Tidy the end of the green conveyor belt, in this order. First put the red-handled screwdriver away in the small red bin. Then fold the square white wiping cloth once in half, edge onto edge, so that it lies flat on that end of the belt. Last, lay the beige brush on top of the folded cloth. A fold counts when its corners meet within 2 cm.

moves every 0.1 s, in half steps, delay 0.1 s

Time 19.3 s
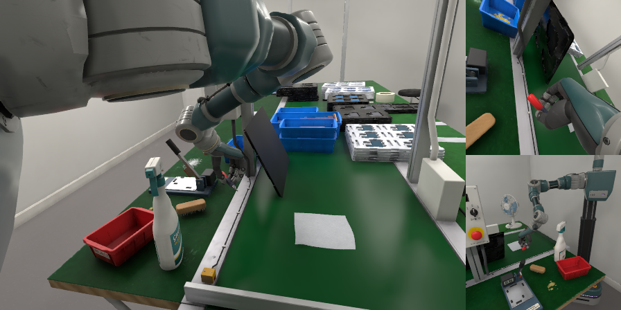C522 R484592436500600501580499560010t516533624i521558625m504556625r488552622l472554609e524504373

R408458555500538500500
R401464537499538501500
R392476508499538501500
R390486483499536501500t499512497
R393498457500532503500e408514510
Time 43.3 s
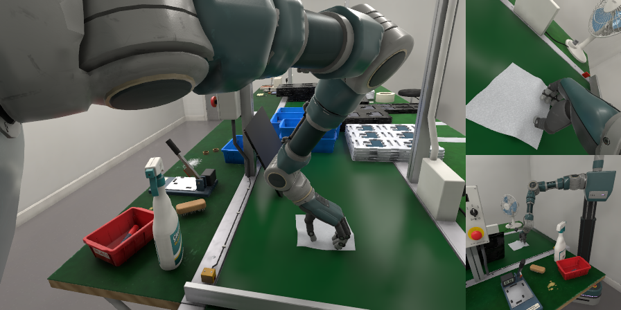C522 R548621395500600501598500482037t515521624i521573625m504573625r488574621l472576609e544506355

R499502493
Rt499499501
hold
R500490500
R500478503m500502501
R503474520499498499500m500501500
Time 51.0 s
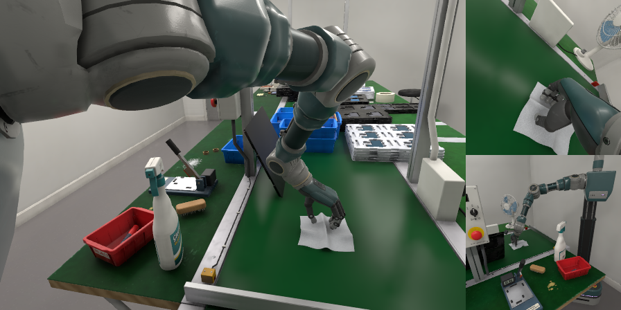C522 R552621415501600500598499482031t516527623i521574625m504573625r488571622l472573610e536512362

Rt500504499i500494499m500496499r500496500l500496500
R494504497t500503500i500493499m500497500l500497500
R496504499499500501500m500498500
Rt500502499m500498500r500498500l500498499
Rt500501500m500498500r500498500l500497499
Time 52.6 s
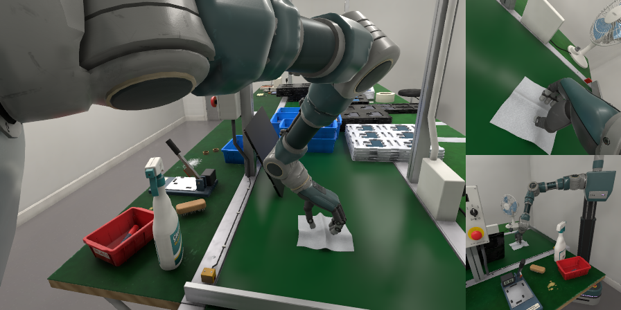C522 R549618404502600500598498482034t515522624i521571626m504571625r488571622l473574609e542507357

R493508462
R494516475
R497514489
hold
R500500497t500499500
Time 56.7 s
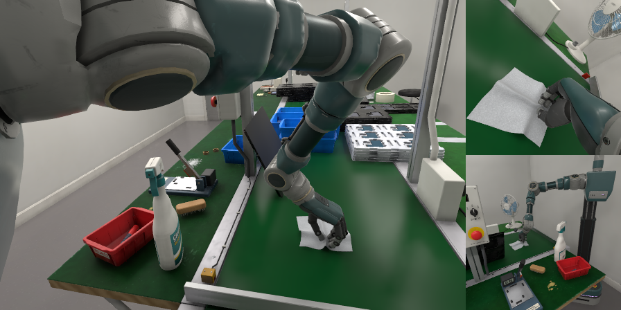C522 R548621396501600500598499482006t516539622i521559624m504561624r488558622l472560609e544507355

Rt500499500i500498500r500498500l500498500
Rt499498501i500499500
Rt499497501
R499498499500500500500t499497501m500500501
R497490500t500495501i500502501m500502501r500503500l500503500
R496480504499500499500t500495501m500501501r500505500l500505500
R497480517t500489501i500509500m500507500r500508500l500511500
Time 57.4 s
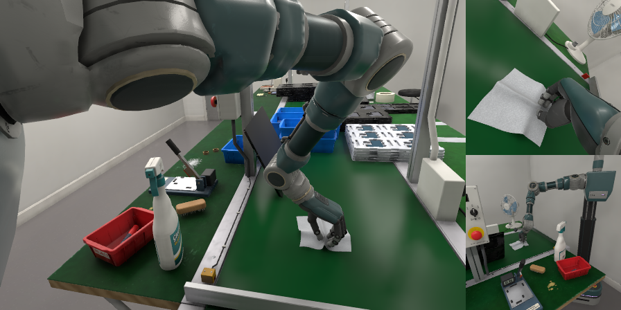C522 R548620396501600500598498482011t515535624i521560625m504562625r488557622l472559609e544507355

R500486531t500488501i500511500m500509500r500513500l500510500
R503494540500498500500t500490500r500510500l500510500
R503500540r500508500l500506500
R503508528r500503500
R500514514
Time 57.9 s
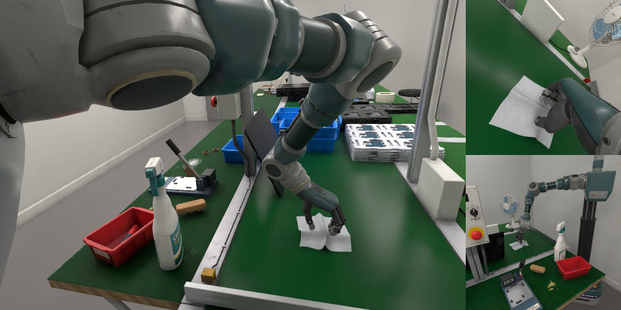C522 R548618405502600499598498483034t515523624i521571626m504571625r488571622l472573609e542508357

R500512503
hold
hold
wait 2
R501500499
R503502497
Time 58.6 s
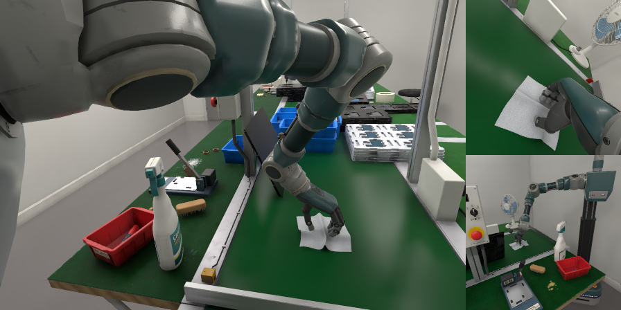C522 R549620406502600499598498483034t515522624i521571626m504571625r488572622l472573609e540510359

R503504497
R500504497
R500504497
Ri500499500r500496500l500497500
Rt500504500i500497500m500499500r500493500l500494500
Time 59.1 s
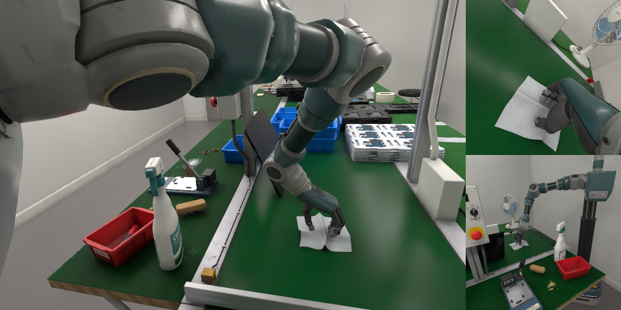C522 R549621406502600499598498483034t515522624i521571626m504571625r488572622l472573609e540510359

Rt501509499i500495499m500497499
R500502497t501510498i500495498
R501502496t501510498i500496499m500497499r500498500l500498500
Rt501507499i500497500m500498500l500498500
R500500494500500500500
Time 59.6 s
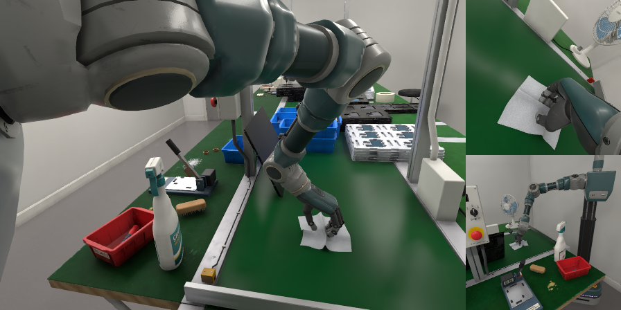C522 R549621407501600499598498483021t515531622i521565624m504568624r488565622l472567609e540510359

R499500496t500503500i500498500m500498500r500498500l500498500
R499502496t500503500i499497500m500497500r500497500l500497500
Rt500503500
Ri500497500m500497500r500498500l500497500
Rt500503500i500497500m500497500r500497500l500497500
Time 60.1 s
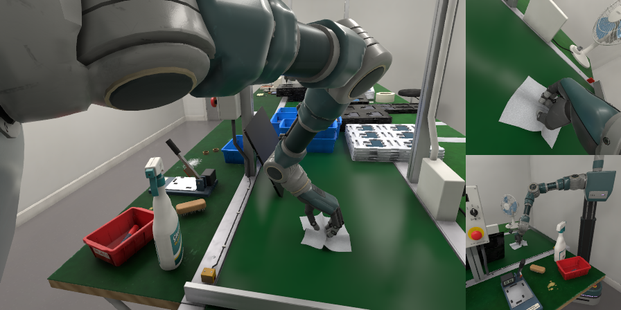C522 R549621406502600499598498483014t516535623i521562625m504564625r488561622l472563609e540510359

Rt500503499i500497499
Rt500503499i500497499m500497500r500497500l500498500
R496504499t500503499i500496499l500498500
R496502499
R496502499
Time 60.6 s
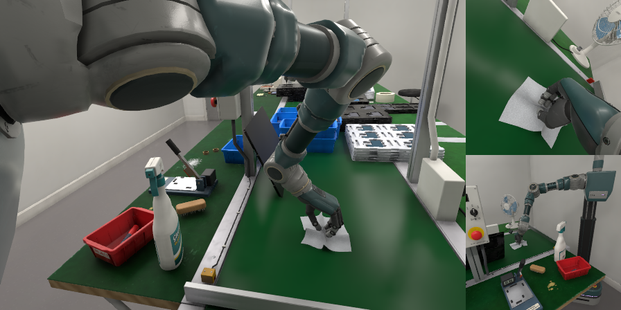C522 R549621406502600499598498483006t516539622i521558624m504561624r488558622l472560609e540510359

Rt500501500m500499500r500499500
Rm500499500l500499500
Rt500501500i500499500r500499500
Rm500498500
R499498499500500500500t500505499i500497500m500498500r500499500
Rt500506498i500496499m500497500
R496498499t500506498i500495499r500499500l501499500
R497496497t501506498m500497500r500498500l501498500
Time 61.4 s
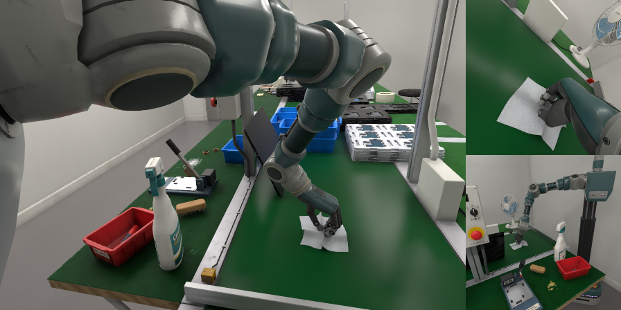C522 R549621406502600499598498483001t516542621i521556624m504558624r488556622l472558609e540510359

R497494497m500497499
R500492497t501507498i499495498l500498500
R500490497m500498499r500499500
R500488497r500499500
R497486497m500498500l500499500
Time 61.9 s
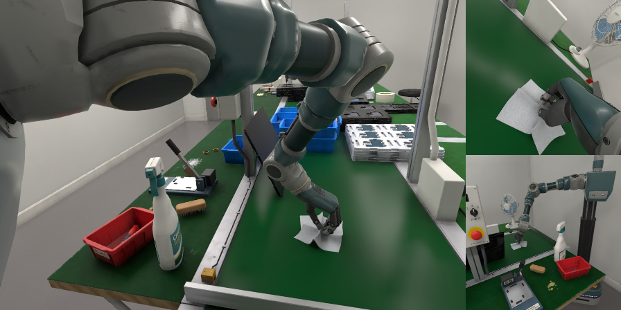C522 R549620406502600499598498483000t516543622i520556624m504556624r488554622l473556609e540510359

R499484496i500493498r500499500
R500478497t501507498
R500474497r500499500l500499500
R499472499t501508497m500498499
R500472497i500492498r500499500l500499500
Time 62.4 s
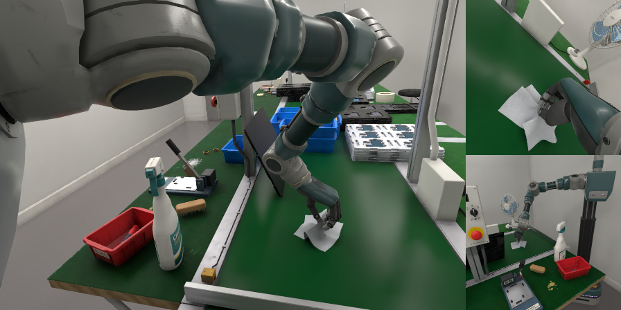C522 R549615406502600499598498483000t516543622i521556625m504555624r488553622l473555609e543507357

R500478497t501508497
Rm500499500r500499500l500499500
Rt501509497
Ri499492497m500499500r500499500l500499500
Rm500498500
Rr500499500l500499500
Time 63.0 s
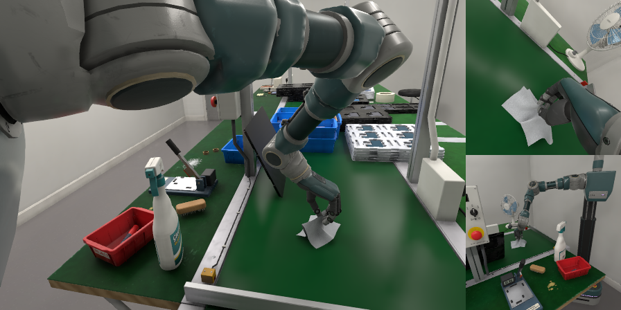C522 R549612406502600499598498483000t516543622i521556625m504554624r488552622l472553609e544506355

Ri499491497
Rt501510496r500499500
hold
Rm500498499l500499500
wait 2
R499488496
R499476496
R499464499
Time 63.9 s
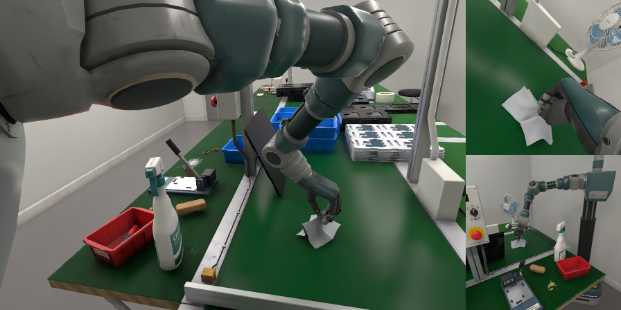C522 R549610406502600499598498483000t515543622i521556625m504553624r488550622l472551609e545505355

R499460499
R500460497
R500464497
R499478499
hold
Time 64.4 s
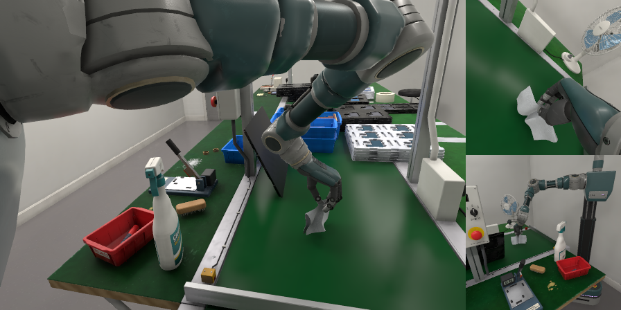C522 R549601406502600499598498483000t515543622i521556625m504552624r488550622l472551609e548502351

R497498497
hold
hold
hold
hold
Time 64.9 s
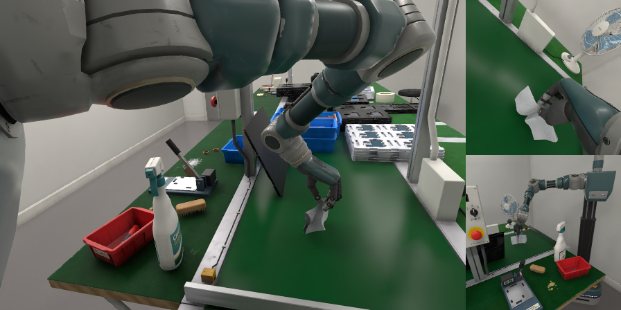C522 R549601406502600499598498483000t515543622i521556625m504552624r488550622l472551609e548502350

hold
hold
hold
hold
hold
hold
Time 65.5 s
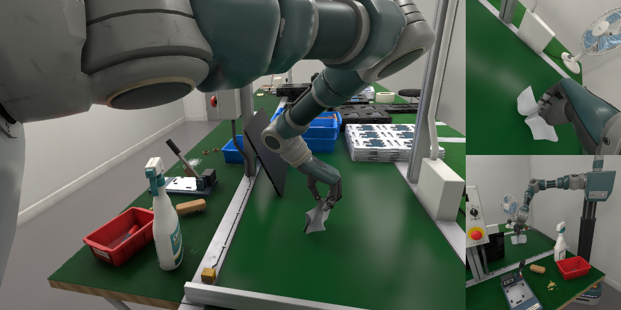C522 R549601406502600499598498483000t515543622i521556625m504552624r488550622l472551609e548502350

hold
hold
R506504492508498506500
R513510484514498511500
R523518472520500517500
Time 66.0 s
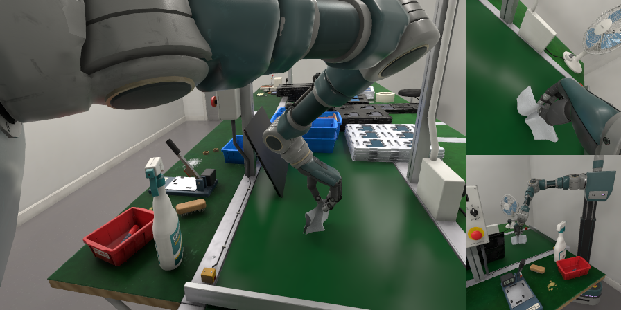C522 R549602406499600502599501483000t515543622i521556625m504552624r488550622l472551609e549501349

R526522469525500520500
R530524465528500523500
R531522463525500523500
R533522462523500520500
R531520463520500517500
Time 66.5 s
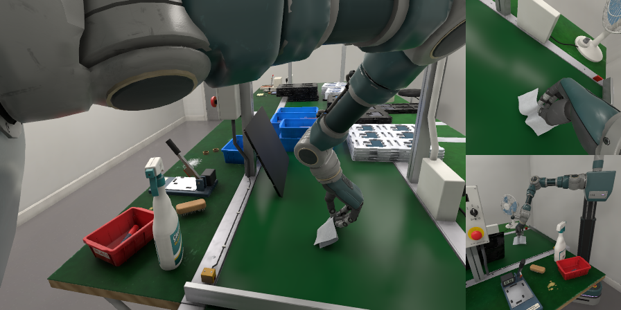C522 R556608399481596523596523486000t515543622i521556625m504552624r488550622l472551609e556495338

R528520463516500513500e513494473
R526520466513502510500
R523520469510500507500
R526520469506500506500
R523520472504500504500
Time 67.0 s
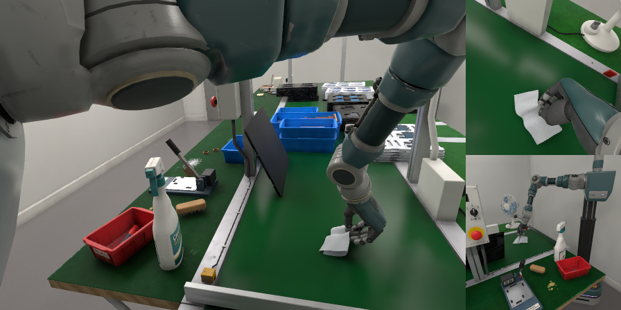C522 R563613391471590533593534489000t515543622i521556625m504552624r488550622l472551609e559493331

R520518477504500504500
R509512486
R501504493
hold
R499498499
hold
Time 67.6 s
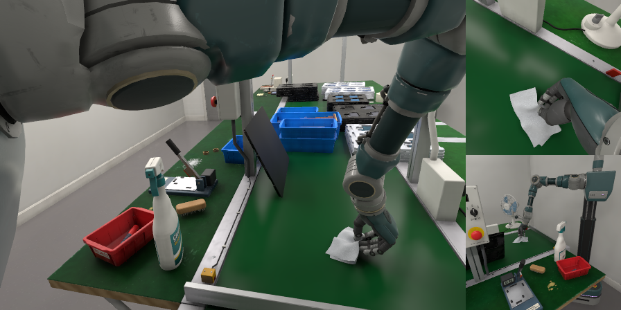C522 R566616387469588535592537490000t515543622i521556625m504552624r488550622l472551609e559493331

hold
R499502487
R497504477
R497506472
R497506475
hold
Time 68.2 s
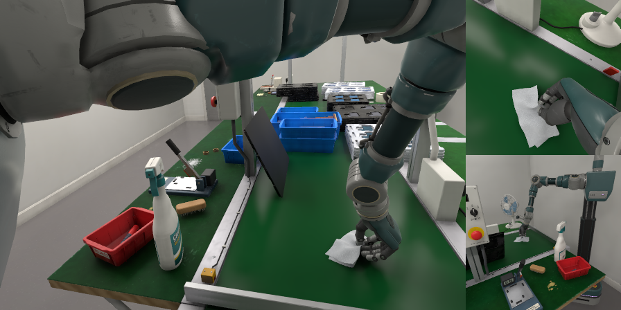C522 R566618383469588535592537490000t515543622i521556625m504552624r488550622l472551609e559493330

R499500493
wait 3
R499498499
R499496499501500499500t501505498i500495498m500502500r500503500l499504500
Rt500494501i500503499m500508501r500508500l499507500
R500496497t500493502i500502500m500506501l500506500
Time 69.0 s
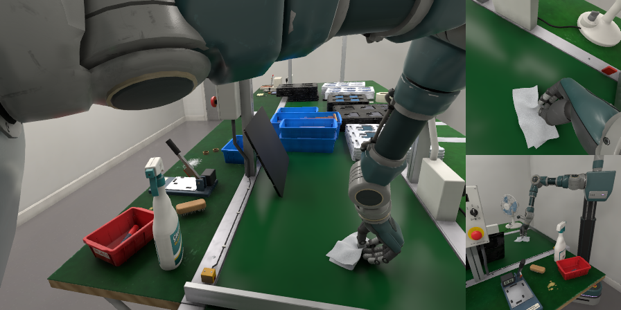C522 R566618382469588536593536490000t515543622i521556625m504553624r488551622l472553609e560493329

R504486493496494496500t500486502i500509500m500510501r500508499l501511500
R510472487492488491500t500493502i500504501m500503501r500505500l500506500
R507464487486482486500t500491500i500508500m500507500r500509500l500508500
R504464493483478483500t500498500i500502500m500501500r500504500l500503500
R496468501482474479500t500493500i500507500m500507500r500508500l501508500
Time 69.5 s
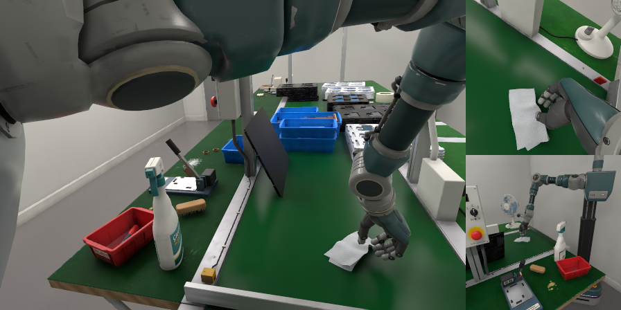C522 R568612379473593527596529497019t515530625i521564625m504564625r488564622l472565609e561489326

R493472507483472477500t500498500i500501500m500501500r500502500l500503500
R490474507483474477500t500493500i500506500m500507500r500507500l500507500
R490474507483476477500t500499500i500501500m500501500r500501500l500501500
R490474507485476476500t500494500i500506500m500506500r500506500l500506500
R489476506487478479500t500498500i500502500m500502500r500502500l500502500
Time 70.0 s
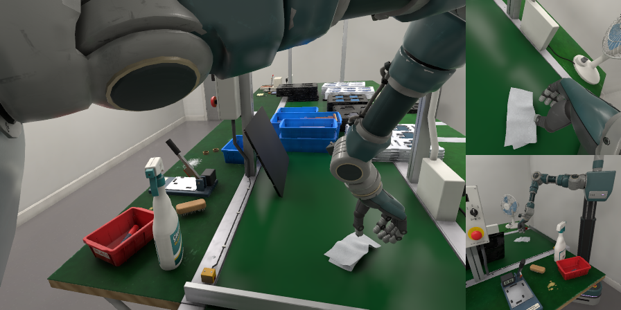C522 R568605380489599508598510516031t515524624i521569625m504570625r488570621l472572609e560486327

R492480503490482482500t500495500i500505500m500505500r500505500l500505500
R494486503493488487500
Ri500502500r500502500
R497498500500498497500
hold
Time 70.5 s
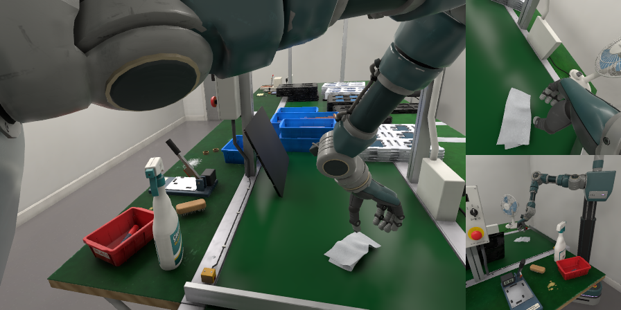C522 R567602381500600500596500527040t515519624i521574625m504575625r488575622l472577609e560486328

hold
hold
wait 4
R493508496500492500500r500501500
R487520493500482500500t500498500i500501500m500501500r500502500l500501500
R479530490500472500500
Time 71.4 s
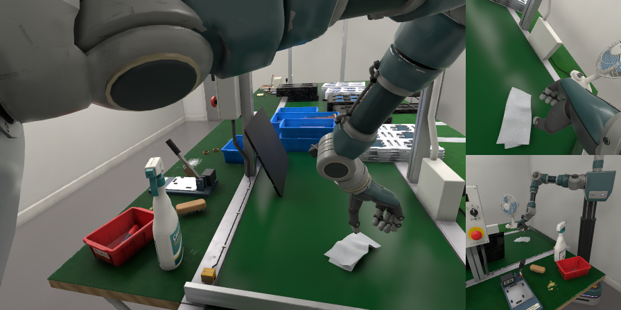C522 R566603381500600501595500531041t515519624i521574625m504575625r488575622l472577609e560486328

R477536489500466500500t500498500i500502500m500502500r500502500l500502500
R476538487500464500500i500502500l500502500
R477536489500464500500t500499500
R479530490500472500500t500499500
R486520491500480500500
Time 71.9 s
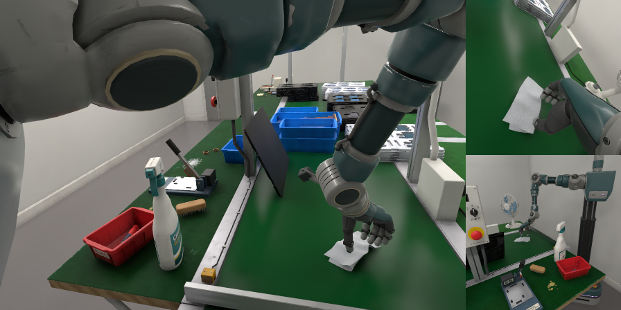C522 R561612378500600500582500557045t515517624i521577625m504577625r488577621l472579609e558489332

R492510494500490500500
R497502497500496500500
hold
hold
hold
hold
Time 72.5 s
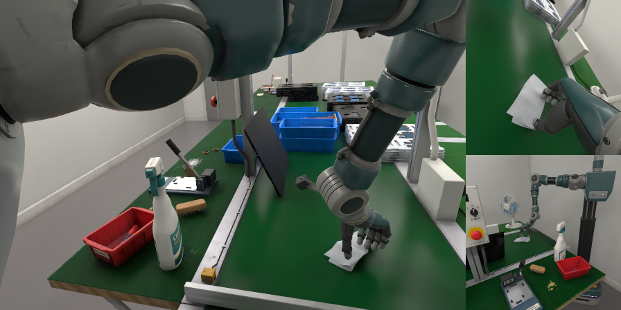C522 R560615377500600500578500563046t515517624i521577625m504577625r488577621l472579609e558490333

R500498500
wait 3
R503506494
R506514489
R507516487
R506512489
R506510489
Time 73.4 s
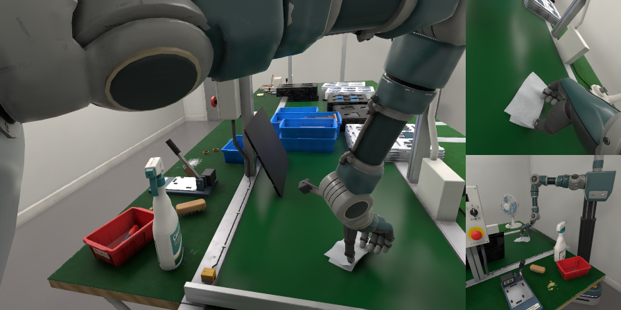C522 R561617376500600500578500563046t515517624i521577625m504577625r488577621l472579609e558491334

R504508490
R504508493
R504510493
R503510494
R500508497
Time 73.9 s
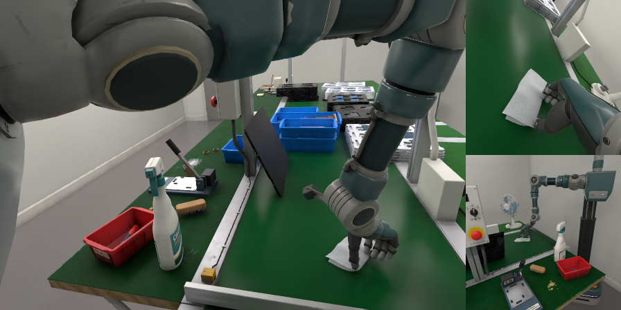C522 R563619374500600500578500563046t515517624i521577625m504577625r488577621l472579609e557493336

hold
hold
hold
hold
R500478497
R500458494
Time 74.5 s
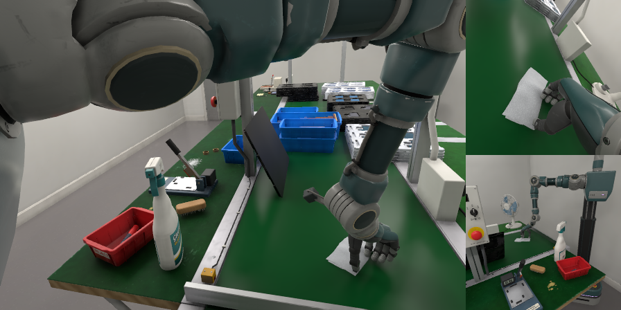C522 R563621373500600500578500563046t515517624i521577625m504577625r488577621l472579609e557494337

R501448493
R500456494e511474463
R500474497
R499490499
hold
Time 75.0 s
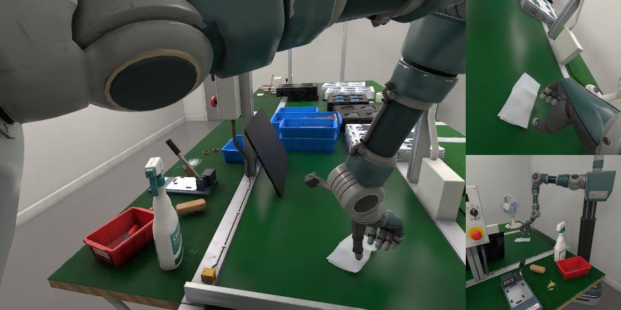C522 R563611372500600500578500563046t515517624i521577625m504577625r488577621l472579609e560486328

hold
R480488514500498497500
R460476528500494497500
R439464547500490500500
R426460556500488500500t500499500i500501500m500501500r500501500l500501500
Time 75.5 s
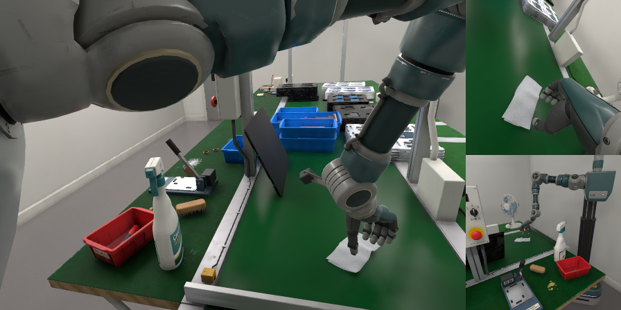C522 R560608375501600500577499564046t515517624i521577625m504577625r488577621l472579609e560486328

R418460565500484500500
R415466568500480500500t500498500i500502500m500502500r500502500l500502500
R414474569500476500500i500502500r500502500l500502500
R412480570500474500500t500498500i500502500m500502500r500502500l500502500
R412486570500472500500t500497500i500503500m500503500r500503500l500502500
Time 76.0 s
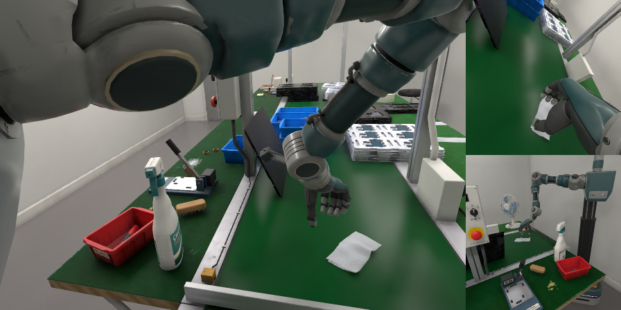C522 R540600391501600500566499575049t515515624i521579625m504579625r488579621l472581609e558488332

R414490572500470500500i500502500r500502500l500502500
R412494570500468500500t500497500i500503500m500503500r500503500l500503500
R412494570501468501500
R412494570501468501500t500497500i500503500m500503500r500503500l500503500
R411494569500468500500
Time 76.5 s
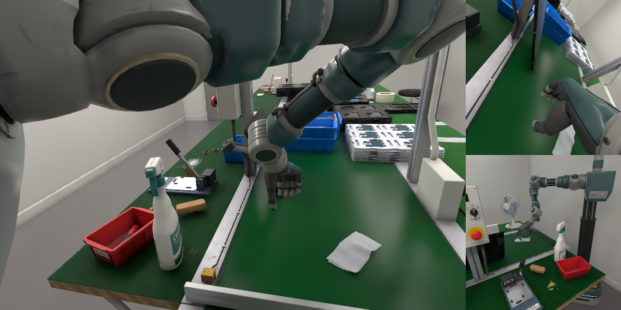C522 R517597410501600500544500590056t515512624i521582625m504582625r487583621l472585609e554496343

R409496568500466500500t501497500i500503500m501503500r500503500l500502500
R408498563501464501500l500502500
R407500559501464501500t500498500m500502500r500502500
R405500555501464501500e455530548
R404500553501462501500t500499500e449524551
